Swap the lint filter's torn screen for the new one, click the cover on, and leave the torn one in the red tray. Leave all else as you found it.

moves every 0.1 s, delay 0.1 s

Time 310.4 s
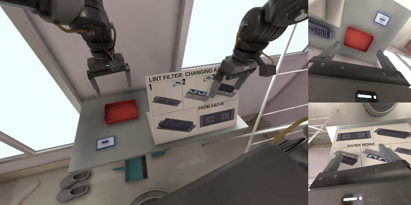C546 R567573336500600500407500462110e608475294 L462575344500600500407500462110e436488283

hold
R500498500 L500498500
R500494500e500494500 L500494500e500494500
R500488500e500488500 L500488500e500488500
R500482500e500481501 L500482499e499481500
R500476499e500478499 L499477499e500477500
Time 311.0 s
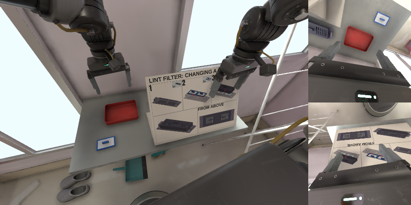C546 R567572336500600500407500462110e608475294 L462575344500600500407500462110e436487283

R500471499e500474497 L499471500e501474498
R500471500e499474497 L500471500e501474499
R500473500e499475498 L500473500e501475499
R499477500e500477501 L500477500e500477500
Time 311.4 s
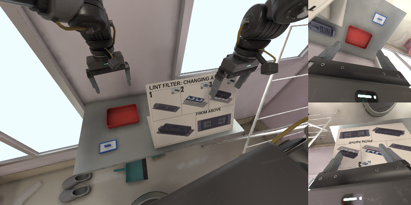C546 R567571336500600500407500462110e608475293 L462574344500600500407500462110e436487283

R499478500e500478501 L500478500e500477500
R500477500e500477500 L500477500e500477500
R500478499e500477500 L500477500e499477500
R500477499e500477500 L500477499e499477500
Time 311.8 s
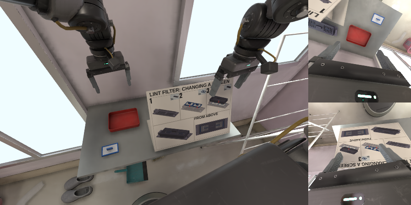C546 R567571336500600500407500462110e608475293 L462574344500600500407500462110e436487283

R500477499e500477501 L500477499e500477500
R500476500e500477500 L499477500e500477500
R500477500e500477500 L499477500e500477500
R500478500e500478501 L500478500e500478500
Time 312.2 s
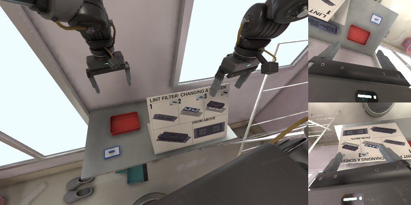C546 R567571336500600500407500462110e608475293 L462574344500600500407500462110e436487283

R500478500e500478501 L500477500e500477500
R499477500e500477500 L500476500e500477500
R500477500e500477500 L500477500e500477500
R500478500e500477501 L500478500e499477501
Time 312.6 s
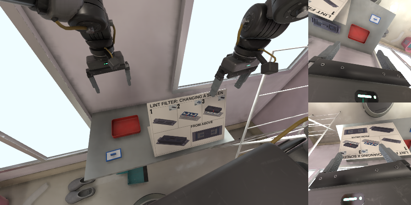C546 R567571336500600500407500462110e608475293 L462574344500600500407500462110e436487283

R500481500e501478503 L500481500e499478502
R499486499e500482504 L500486499e498483502
Re500490502 Le499491501
R500497500
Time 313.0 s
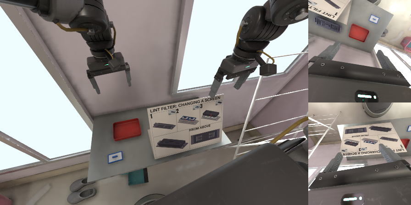C546 R567572336500600500407500462110e608475294 L462575344500600500407500462110e436488283

hold
hold
hold
hold
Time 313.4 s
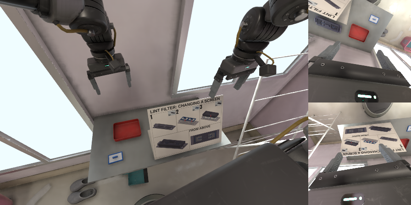C546 R567573336500600500407500462110e608475294 L462575344500600500407500462110e436488283

hold
R502499502501500501500
R505499504502500503500
R509499506503500505500 L500499500
R513499507504500506500
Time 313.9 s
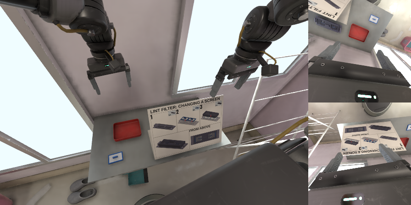C546 R568572337498600502407498462110e610476293 L462575344500600500407500462110e436488283

R516499509506499508500
R517501511507498509500e538527486
R517504512507498510500e542534487
R517507513508497511500e542542489
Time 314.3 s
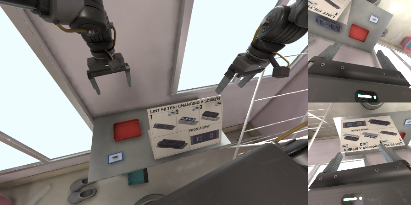C546 R574572341486599509409491460110e622484288 L462575344500600500407500462110e436488283

R515511515508496512500e541548490
R510516515509493512500e539555494
R505520515509491512500e534561500
R497522517509489511500e529565507
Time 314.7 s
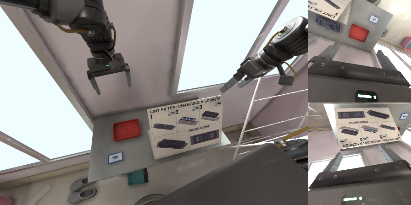C546 R579577346469593518414481453110e638502285 L462575344500600500407500462110e436488283

R488525518509487511500e521568515
R478526519510485509500e513569523
R468525520510482508500e504565531
R459522520511480506500e494560539
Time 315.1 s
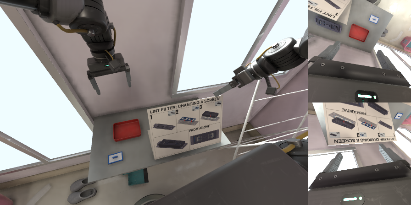C546 R574587353453585522428477435110e647528289 L462575344500600500407500462110e435488284

R453518519512478505500e486553543
R447513518513477503500e478546547 Le500500500
R443508516514476501500e472537549
R441502515515475499500e465525552
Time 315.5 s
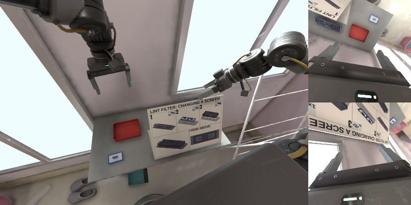C546 R555594361441579519452485414110e642550305 L462575344500600500407500462110e436488283

R443499511515475497500e463515548
R445496509515477496500e461508545
R450493506515479496500e462500540
R456492504514480495500e464497534
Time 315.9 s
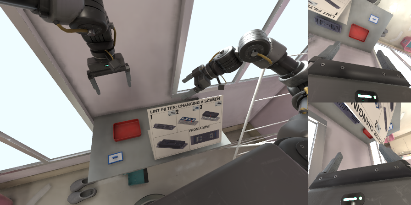C546 R534593365439578515483505402110e628557324 L462575344500600500407500462110e436487283

R462490503514482495500e467492529
R468491502512485495500e470489525
R474492502510488495500e474490520
R481494501507491496500e481491513
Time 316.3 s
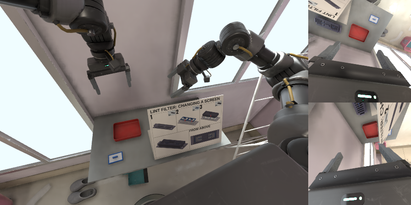C546 R519590367441579514507523403110e615554336 L462575344500600500407500462110e436488283

R487495500505494498500
R494497500503497499500
hold
R500500500
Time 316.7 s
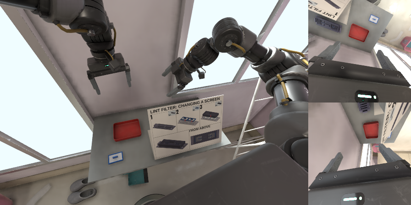C546 R515589367442580515515528405110e610552340 L462575344500600500407500462110e436488283

hold
hold
hold
B502500493
B507500479
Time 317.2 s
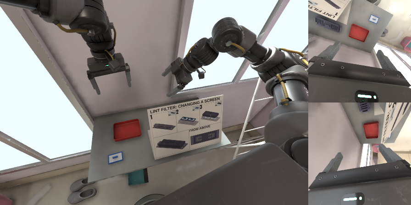C546 R515589367442580515515528405110e609552340 L462575344500600500407500462110e436488283

R502500500 B512500461
L503501503 B516499447
B519499436
B522499430
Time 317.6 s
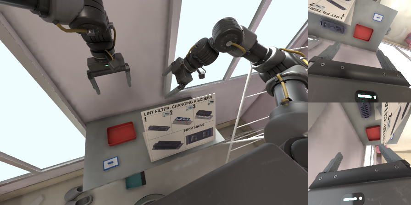C546 R515588367443580515515528405110e610552341 L462575344500600500407500462110e436488284

R502499500 B523498427
B522498428
R500499499 B520499435
B517499449
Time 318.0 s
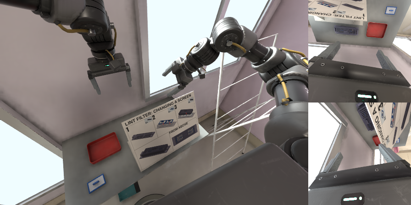C546 R516589367442580515515528405110e610552340 L462576344500600500407500462110e436488283

B513499460
R498499498 B507500476
R497499498 L498499498
L497499496
